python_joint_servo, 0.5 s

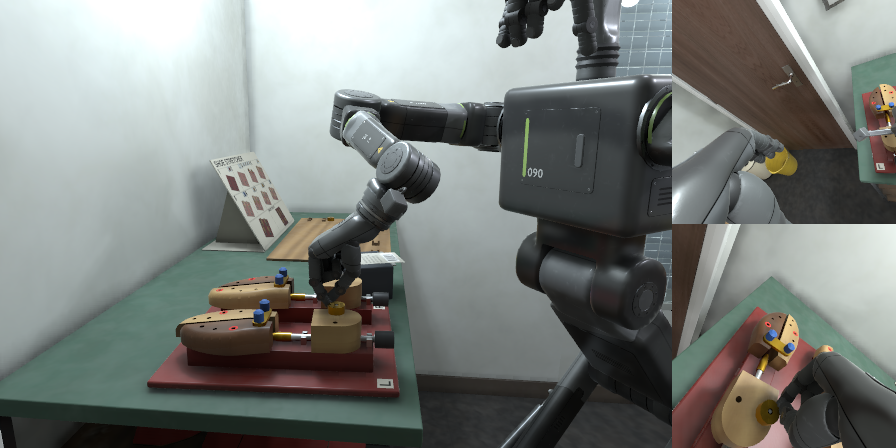R joints 97 10 -107 95 60 -91 119, 494 -17 100, 0 -1 -100, 87 -50 1, 0, tips 13 52 116, 17 54 123, 7 44 63, -10 42 56, -22 42 51. L joints 134 55 -80 117 98 -105 67, 358 220 446, 0 0 -100, -100 -10 0, 96, tips 15 12 123, 21 -106 124, 4 -106 125, -13 -107 122, -28 -104 102. Torso joints 299. Base. Camera 735 570 361, -38 -90 -22, -92 38 0
right.servo_j([1.692, 0.170, -1.869, 1.661, 1.046, -1.588, 2.071])
right.gripper.move(0.000)
right.move_thumb(0.013, 0.052, 0.116)
right.move_index(0.017, 0.054, 0.123)
right.move_middle(0.007, 0.044, 0.063)
right.move_ring(-0.010, 0.042, 0.056)
right.move_little(-0.022, 0.042, 0.051)
left.servo_j([2.346, 0.969, -1.393, 2.038, 1.711, -1.826, 1.166])
left.gripper.move(0.096)
left.move_thumb(0.015, 0.012, 0.123)
left.move_index(0.021, -0.106, 0.124)
left.move_middle(0.004, -0.106, 0.125)
left.move_ring(-0.013, -0.107, 0.122)
left.move_little(-0.028, -0.104, 0.102)
torso.move(0.299)
base.move(0.000, 0.000, 0.000)

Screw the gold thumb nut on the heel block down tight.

right.servo_j([1.712, 0.204, -1.853, 1.704, 1.054, -1.594, 2.068])
right.gripper.move(0.012)
right.move_thumb(0.015, 0.023, 0.124)
right.move_index(0.015, 0.070, 0.125)
right.move_middle(0.007, 0.044, 0.071)
right.move_ring(-0.010, 0.041, 0.063)
right.move_little(-0.021, 0.040, 0.058)
left.servo_j([2.347, 0.970, -1.392, 2.039, 1.713, -1.827, 1.167])
base.move(0.000, 0.001, 0.002)
